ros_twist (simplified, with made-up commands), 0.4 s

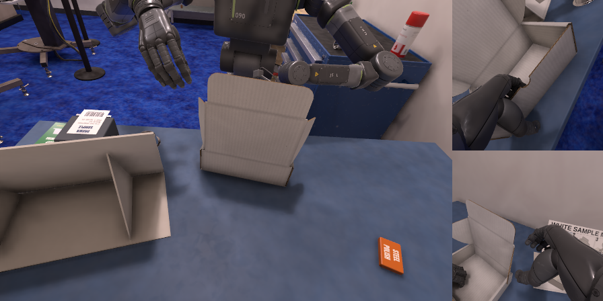R 561 -71 267, 4 50 -87, 94 29 20, 57, tips 15 13 124, 21 84 125, 4 86 125, -12 85 121, -27 87 109. L 436 129 19, -3 1 -100, -95 32 4, 58, tips 15 -11 124, 22 -85 125, 4 -82 125, -13 -84 122, -28 -85 109. Base. Camera 1017 109 503, -72 -11 -69, -23 97 8

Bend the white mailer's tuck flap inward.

right_twist: {linear: {x: 0.044, y: 0.206, z: 0.048}, angular: {x: -0.67, y: -0.14, z: -0.52}}
right_gripper: {position: 0.057}
right_thumb: {thumb_x: 0.000, thumb_y: -0.008, thumb_z: 0.000}
right_index: {index_x: 0.000, index_y: -0.003, index_z: 0.000}
right_middle: {middle_x: 0.000, middle_y: -0.009, middle_z: 0.000}
right_ring: {ring_x: 0.000, ring_y: -0.004, ring_z: 0.000}
right_little: {little_x: 0.000, little_y: -0.007, little_z: 0.001}
left_twist: {linear: {x: 0.001, y: 0.002, z: -0.001}, angular: {x: 0.00, y: 0.00, z: 0.00}}
left_gripper: {position: 0.061}
left_thumb: {thumb_x: 0.000, thumb_y: 0.000, thumb_z: 0.000}
left_index: {index_x: -0.002, index_y: 0.003, index_z: -0.001}
left_middle: {middle_x: 0.000, middle_y: 0.000, middle_z: 0.000}
left_ring: {ring_x: 0.000, ring_y: 0.000, ring_z: 0.000}
left_little: {little_x: 0.000, little_y: 0.000, little_z: 0.000}
cmd_vel: {linear: {x: 0.000, y: 0.000}, angular: {z: 0.000}}
